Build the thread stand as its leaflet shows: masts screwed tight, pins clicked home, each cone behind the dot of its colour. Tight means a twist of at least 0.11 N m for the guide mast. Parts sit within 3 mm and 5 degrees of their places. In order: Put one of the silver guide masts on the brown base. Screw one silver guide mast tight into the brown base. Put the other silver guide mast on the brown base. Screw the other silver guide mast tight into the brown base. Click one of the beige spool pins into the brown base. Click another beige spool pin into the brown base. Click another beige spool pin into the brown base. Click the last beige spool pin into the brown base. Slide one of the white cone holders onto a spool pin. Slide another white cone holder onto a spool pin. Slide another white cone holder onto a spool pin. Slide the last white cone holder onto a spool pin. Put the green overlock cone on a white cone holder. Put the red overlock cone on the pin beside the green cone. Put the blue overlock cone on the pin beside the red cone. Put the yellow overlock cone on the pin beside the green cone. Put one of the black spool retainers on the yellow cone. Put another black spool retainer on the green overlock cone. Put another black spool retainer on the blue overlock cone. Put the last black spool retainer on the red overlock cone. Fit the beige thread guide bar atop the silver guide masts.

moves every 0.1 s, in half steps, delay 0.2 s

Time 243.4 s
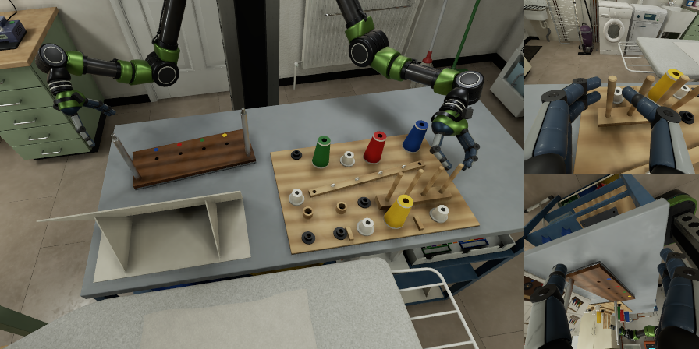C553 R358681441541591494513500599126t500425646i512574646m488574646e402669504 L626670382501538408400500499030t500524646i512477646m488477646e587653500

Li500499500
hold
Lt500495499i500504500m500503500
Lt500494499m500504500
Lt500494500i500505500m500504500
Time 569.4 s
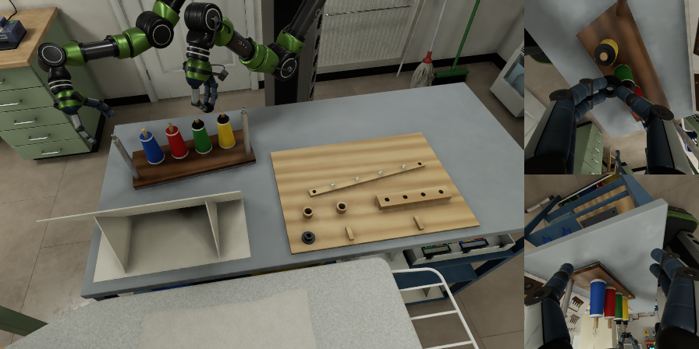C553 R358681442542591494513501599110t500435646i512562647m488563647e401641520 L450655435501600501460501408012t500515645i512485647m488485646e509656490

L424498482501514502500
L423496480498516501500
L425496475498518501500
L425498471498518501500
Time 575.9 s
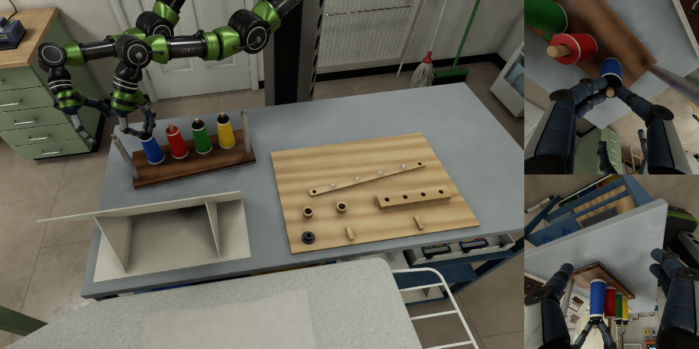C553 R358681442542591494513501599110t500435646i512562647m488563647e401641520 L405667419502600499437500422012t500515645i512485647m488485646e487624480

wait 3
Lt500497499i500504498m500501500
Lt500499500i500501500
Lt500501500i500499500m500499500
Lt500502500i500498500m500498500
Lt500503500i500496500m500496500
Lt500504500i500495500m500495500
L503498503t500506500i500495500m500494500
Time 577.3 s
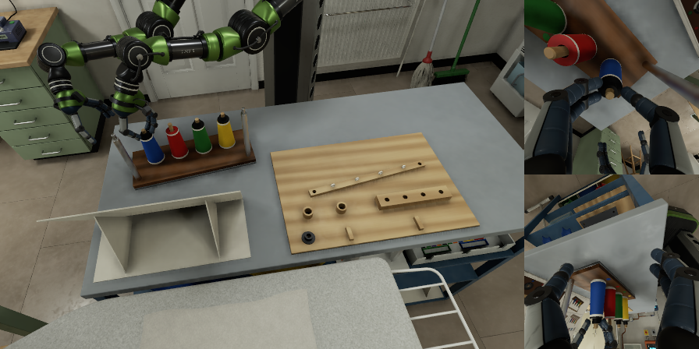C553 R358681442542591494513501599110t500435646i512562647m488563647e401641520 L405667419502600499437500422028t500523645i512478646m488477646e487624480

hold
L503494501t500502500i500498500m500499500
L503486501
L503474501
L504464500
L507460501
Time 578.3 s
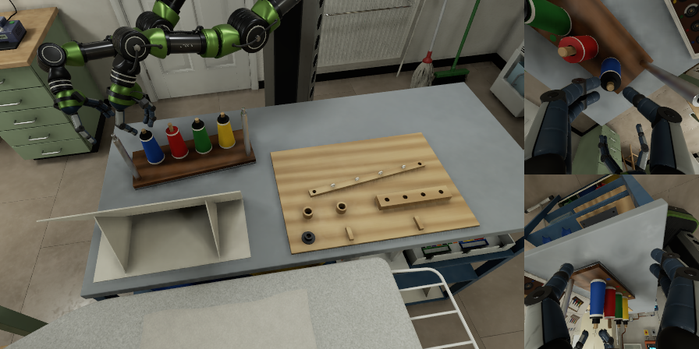C553 R358681442542591494513501599110t500435646i512562647m488563647e401641520 L406659419502600499437500422031t500525645i512476646m488476646e487623480

L566482525500490500500
L581490529501486502500
L594494532503482501500
L602498535503480501500
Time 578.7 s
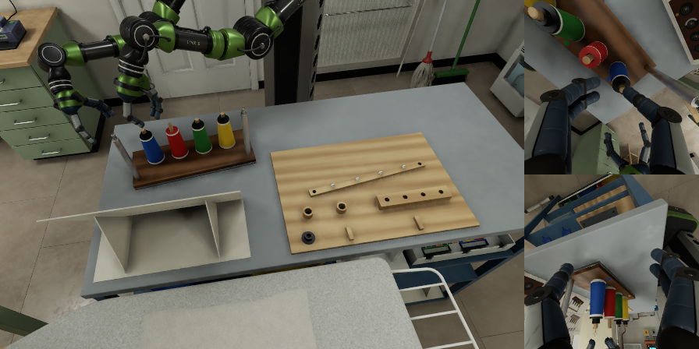C553 R358681442542591494513501599110t500435646i512562647m488563647e401641520 L414655423501600499441500420031t500525645i512476646m488476646e491633482

L610500538503480501500
L615500540503480501500
L621498539502480499500
L623496538502480499500
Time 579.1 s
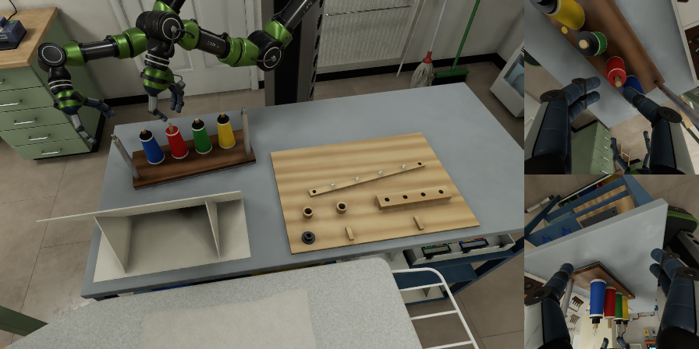C553 R358681442542591494513501599110t500435646i512562647m488563647e401641520 L431655429500600499450499413031t500525645i512476646m488476646e500646486

L625498538502480499500
L626498539502480499500
L626500539501480497500
L626502539501480497500
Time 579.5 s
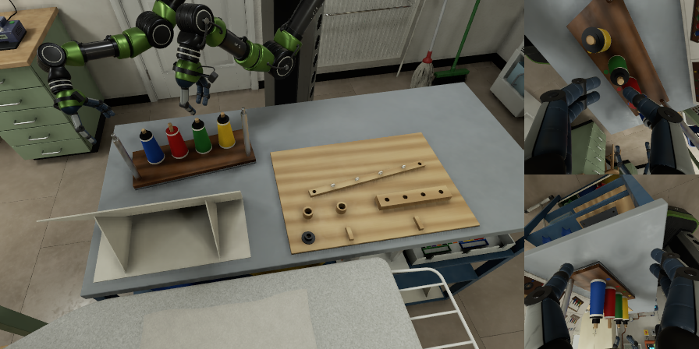C553 R358681442542591494513501599110t500435646i512562647m488563647e401641520 L451655435499600500460499408031t500525645i512476646m488476646e510657490

L625506538501482497500
L624516531501482497500
L625524524501482497500
L624532516502484499500
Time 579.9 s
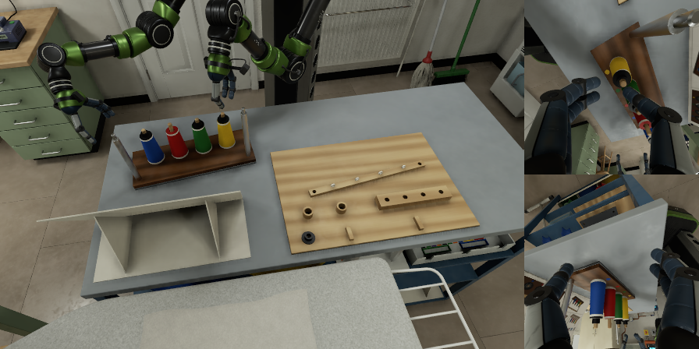C553 R358681442542591494513501599110t500435646i512562647m488563647e401641520 L471656442499600500470499405031t500525645i512476646m488476646e521665495

L622536508502484499500
L616540489502482499500
L607546469499480498500
L599550446499478498500
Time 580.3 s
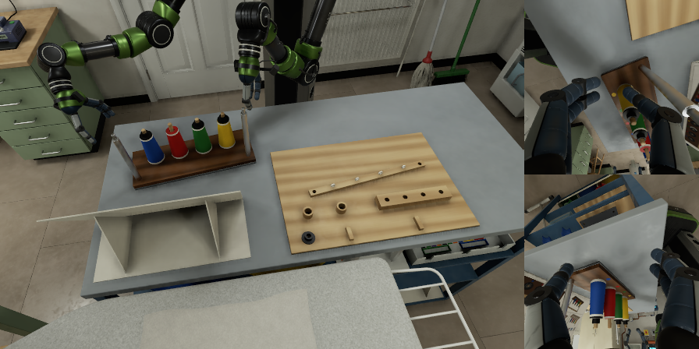C553 R358681442542591494513501599110t500435646i512562647m488563647e401641520 L494663443499600500481500402031t500525645i512476646m488476646e534672501

L593554433499478498500
L589552424500480500500
L581548417500482500500
L566538404500486500500
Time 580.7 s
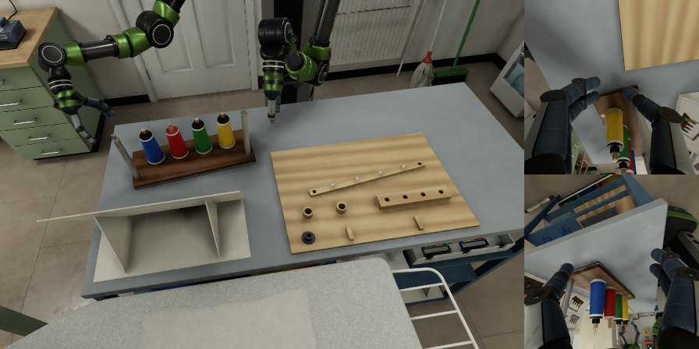C553 R358681442542591494513501599110t500435646i512562647m488563647e401641520 L507670433500600500492500400031t500525645i512476646m488476646e543674502

L549528390499490498500
L534518381497492499500
L528514377
L528512377498496501500
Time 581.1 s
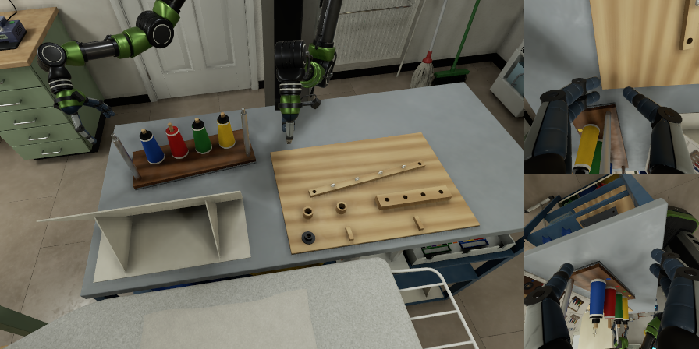C553 R358681442541591494513501599110t500435646i512562647m488563647e401641520 L516676416500600501499501400031t500525645i512476646m488476646e545673496

L528512377498496501500
L527510376
L522510375498496501500
L522510375
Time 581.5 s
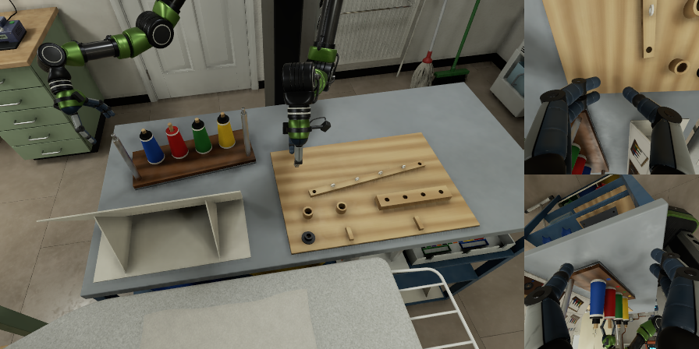C553 R358681441541591494513501599110t500435646i512562647m488563647e401641520 L521679396500600501501501400031t500525645i512476646m488476646e544667483

L522510375497496499500
L524512379
L523514382496496500500
L516518391
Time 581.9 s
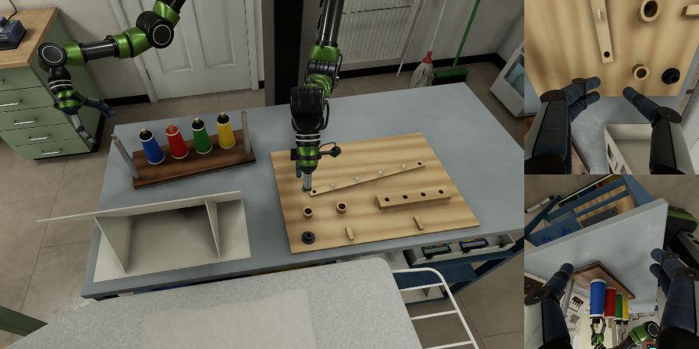C553 R358681441541591494513501599110t500435646i512562647m488563647e401641520 L525681375500600501503501400031t500525645i512476646m488476646e544658469

L510522401
L502526413
L496530425498500501500
L494532439
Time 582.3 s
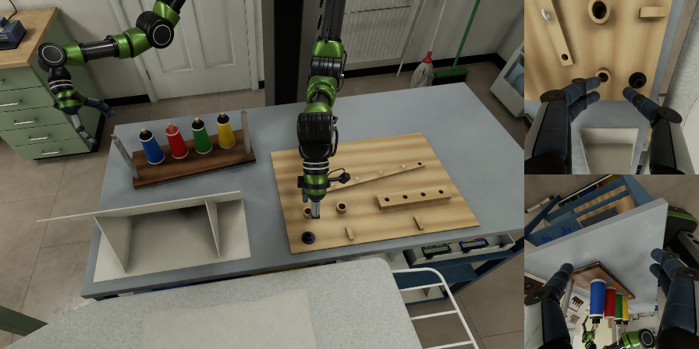C553 R358681441541591494513501599110t500435646i512562647m488563647e401641520 L527685357500600501505501400031t500525645i512476646m488476646e544647458

L494532454
L496532471
L497530484
L498524492
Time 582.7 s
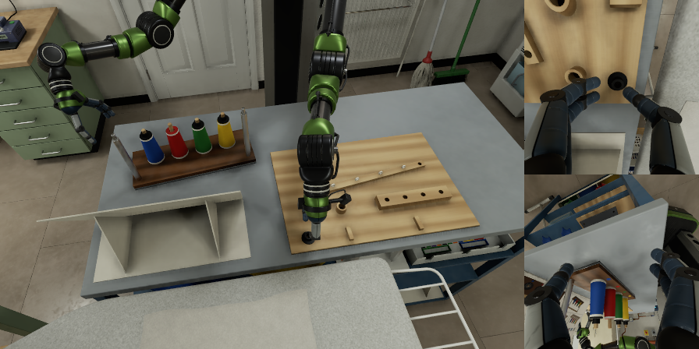C553 R358681441541591494513501599110t500435646i512562647m488563647e401641521 L526691348500600501505501400031t500525645i512476646m488476646e543638451

L499518498
L500510500
L501506502
hold
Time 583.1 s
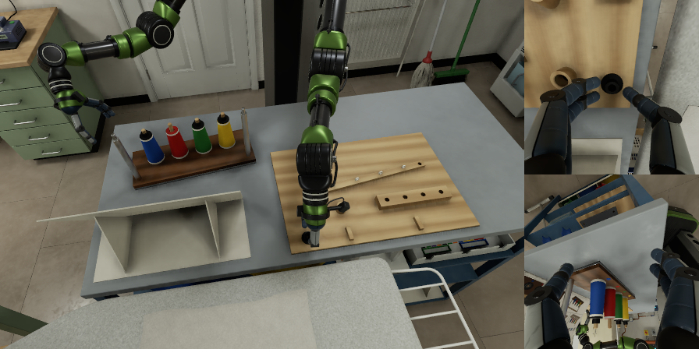C553 R358681441541591494513501599110t500435646i512562647m488563647e401641521 L526695347500600500505500400031t500525645i512476646m488476646e543636449

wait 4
L500498504
L498498505
hold
hold
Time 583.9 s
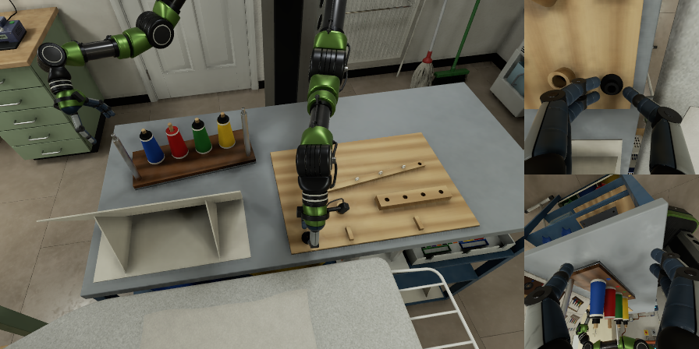C553 R358681441541591494513501599110t500435646i512562647m488563647e401641520 L526695347500600500505500400031t500525645i512476646m488476646e543636450

hold
L501502502m500499500
L502506499
L502510499t500497499i500503499m500502500
L500510500t500499500i500501500m500502500
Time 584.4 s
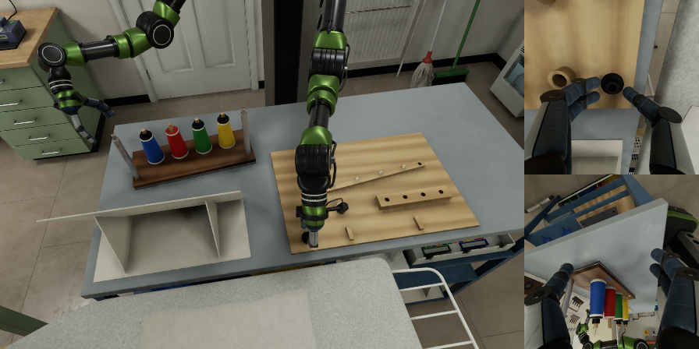C553 R358681441541591494513501599110t500435646i512562647m488563647e401641520 L525696347500600500505500400032t500525645i512476646m488476646e543636449

L501508502t500497500i500502500m500501500
L499506503t500495499i500503499m500503499
Lt500501500i500499500m500500501
hold
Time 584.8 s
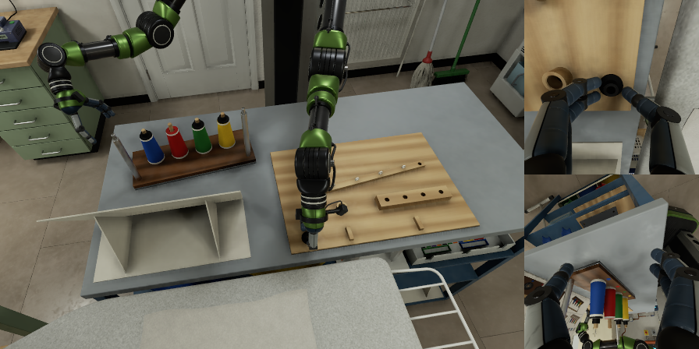C553 R358681441541591494513501599110t500435646i512562647m488563647e401641520 L525697346500600500505500400027t500522645i512478646m488477646e543635449

L502498504i500498501m500499501
hold
hold
L506498504
hold
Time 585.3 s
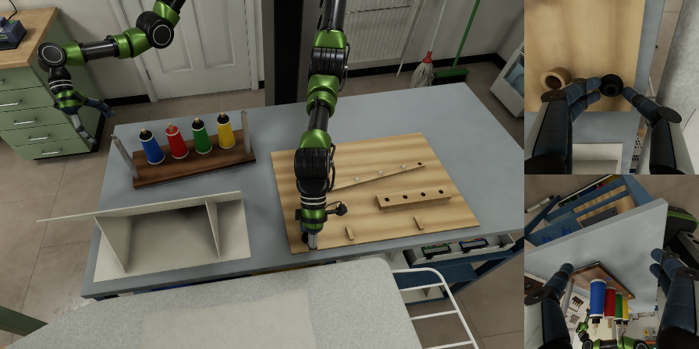C553 R358681441541591494513501599110t500435646i512562647m488563647e401641520 L525698346500600500505500400030t500524645i512477647m488477647e542635449

L506498504
hold
hold
hold
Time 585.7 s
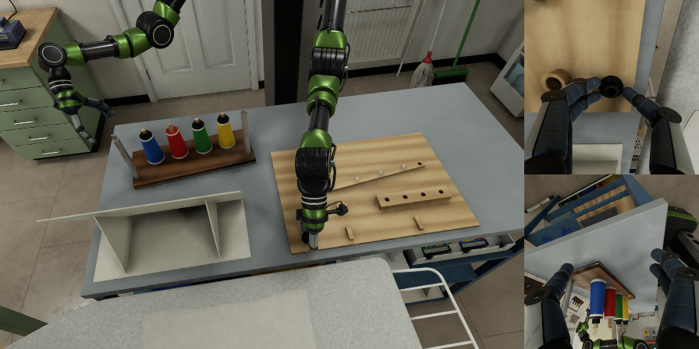C553 R358681441541591494513501599110t500435646i512562647m488563647e401641520 L526698347500600500505500400030t500524645i512477647m488477647e543635449

Lt500493501i500508500m500506500
Lt500490501i500511500
Lt500493500i500505500m500506500
Lt500495500i500505500m500506500
Lt500498499i500501499m500502499
Lt500495498i500504499m500503499
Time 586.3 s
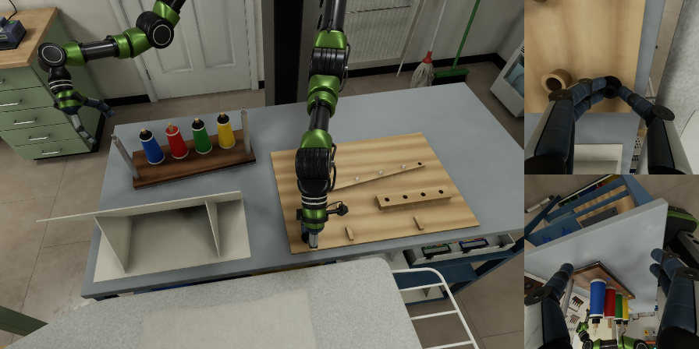C553 R358681441541591494513501599110t500435646i512562647m488563647e401641520 L526698347500600500505500400015t500516646i512484647m488483647e543635449

Lt500494497i500504498m500504498
Lt500494498
Lt500496499i500503499m500504499
hold
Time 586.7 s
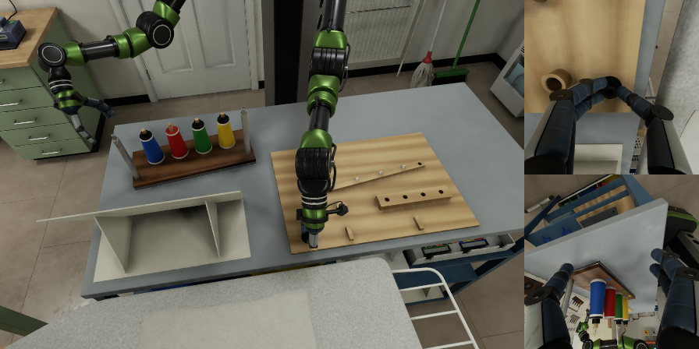C553 R358681441541591494513501599110t500435646i512562647m488563647e401641520 L526698347500600500505500400013t500515645i512486646m488483647e543635449

hold
hold
L502496504
L502492504
L502486504
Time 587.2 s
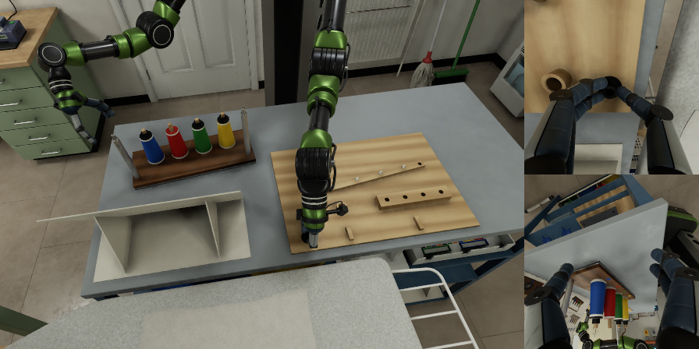C553 R358681441541591494513501599110t500435646i512562647m488563647e401641520 L526698347500600500505500400013t500515645i512486646m488483647e543635449

L502482504
L502480504
L502480505
L502484504
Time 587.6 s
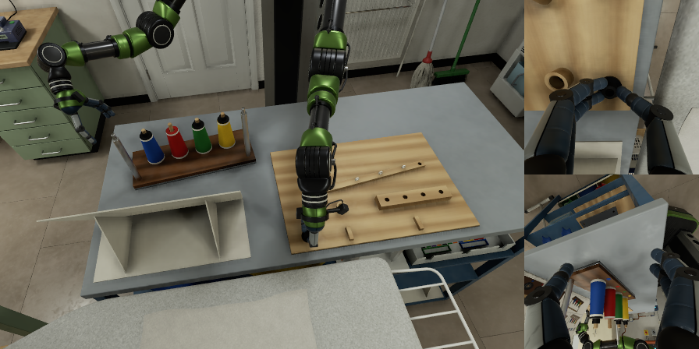C553 R358681441541591494513501599110t500435646i512562647m488563647e401641520 L526695347500600500505500400013t500515645i512486646m488483647e543636449

L502488504
hold
hold
hold
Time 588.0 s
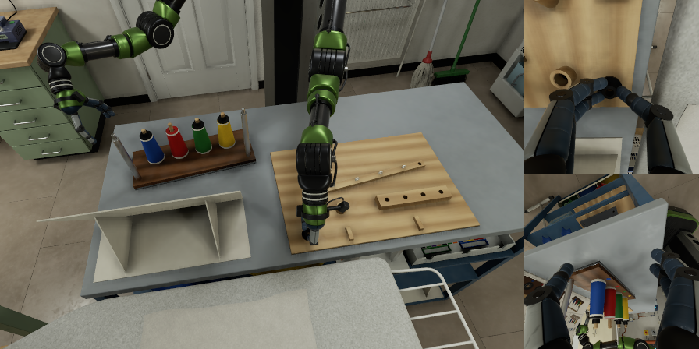C553 R358681441541591494513501599110t500435646i512562647m488563647e401641520 L526693347500600500505500400013t500515645i512486646m488483647e543636450

L502490508
L500482513
L499472522
L498468529
L498468538
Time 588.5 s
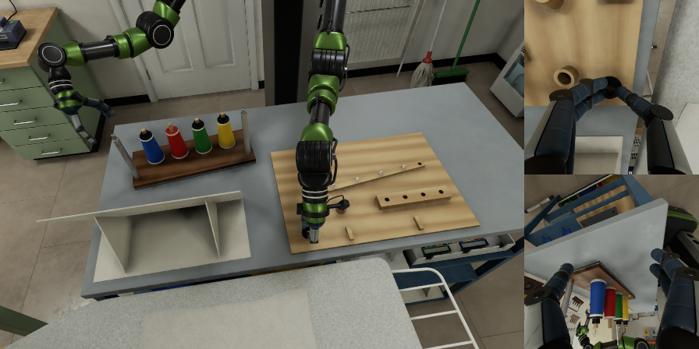C553 R358681441541591494513501599110t500435646i512562647m488563647e401641520 L526691348500600500505500400013t500515645i512486646m488483647e543638451

L495472546
L493480558
L493486567m500505498
L492490574t500495498
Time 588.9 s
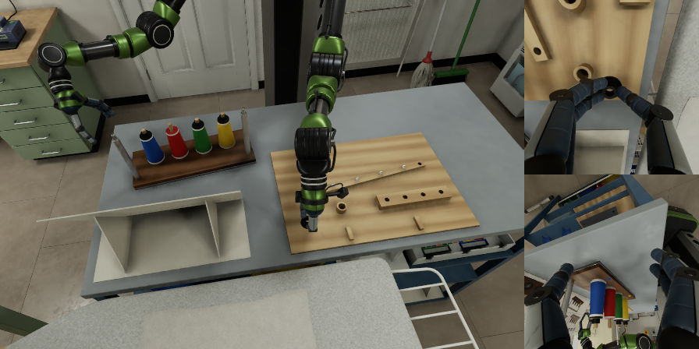C553 R358681441542591494513501599110t500435646i512562647m488563647e401641520 L525687355500600500505500400013t500515645i512486646m488483647e543645456

L491490577502502499500
L491490577
L491492577i500503499m500505498
L491494577
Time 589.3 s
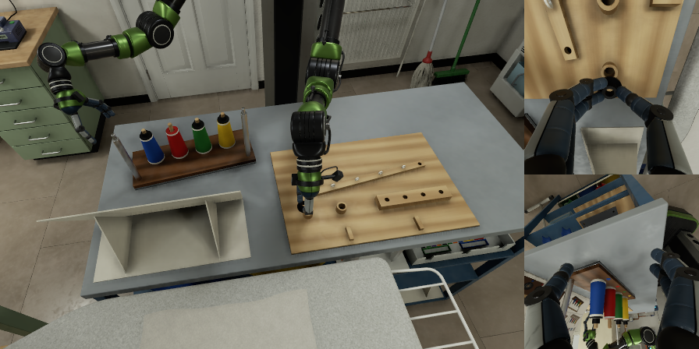C553 R358681441542591494513501599110t500435646i512562647m488563647e401641520 L523685367500600500504500400013t500515645i512486646m488483647e543654465

L491496577
L491494577500502500500
L489494577
L489492577
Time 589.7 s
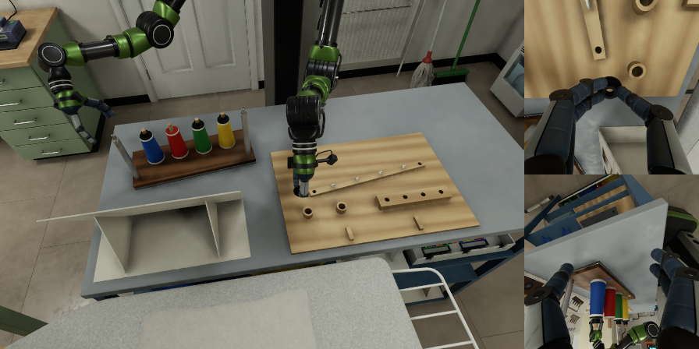C553 R358681441542591494513501599110t500435646i512562647m488563647e401641520 L521684380500600500504500400013t500515645i512486646m488483646e543661474

L489494577503502501500
L489494577
L488496576
L488496576500502500500
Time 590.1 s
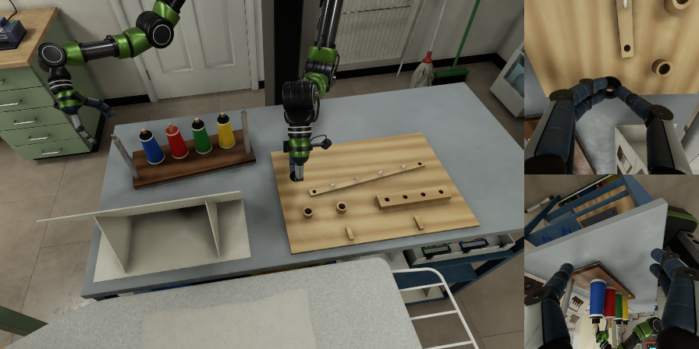C553 R358681442542591494513501599110t500435646i512562647m488563647e401641520 L519683392500600500502500400013t500515645i512486646m488483646e544667483

L486498575500504500500t500497500i500502500m500504499
L487496576
L487494576t500497499
L487494576502502499500
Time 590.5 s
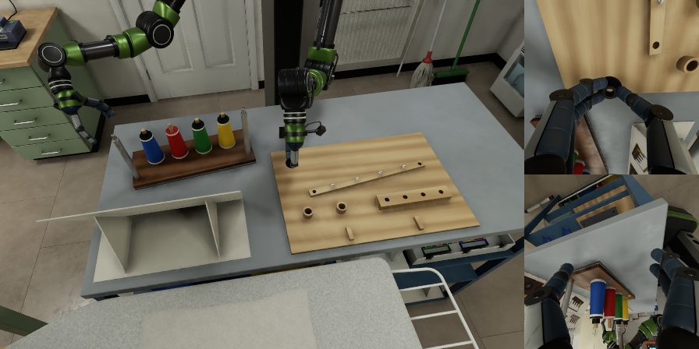C553 R358681442542591494513501599110t500435646i512562647m488563647e401641520 L516683405500600500501500400014t500515646i512486647m488483646e544671492

L488494576
L489496571502504499500
L489496567
L490496560
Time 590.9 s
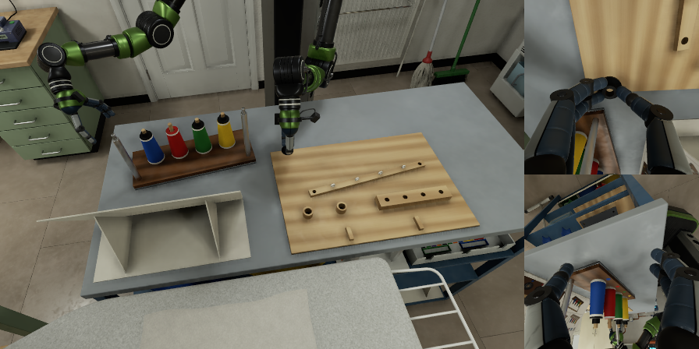C553 R358681442542591494513501599110t500435646i512562647m488563647e401641520 L514682417500600500500500400013t500515645i512486647m488483647e545674499

L493498552
L495498542500502500500
L497498532
L498498521
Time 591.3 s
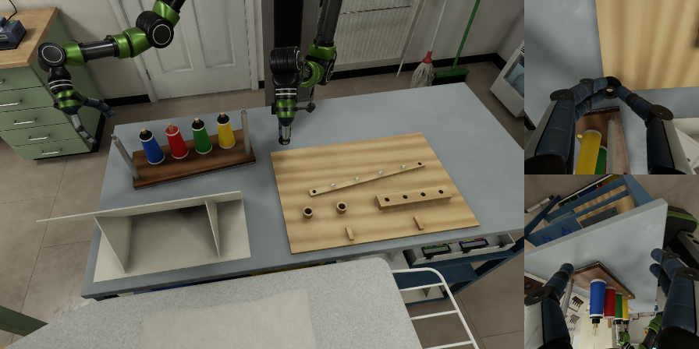C553 R358681442542591494513501599110t500435646i512562647m488563647e401641520 L512682427500600500498500400013t500515645i512486647m488483647e547676505

hold
hold
hold
hold
